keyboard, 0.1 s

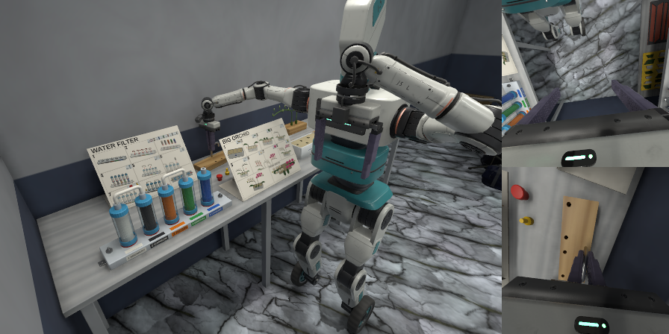R -243 629 1393, -1 100 0, -76 0 65, 11. L 227 330 612, 0 100 0, 66 0 -75, 128. Base. Camera 1516, -1 48 88, 100 2 0

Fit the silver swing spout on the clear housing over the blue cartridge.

R> r12 x3
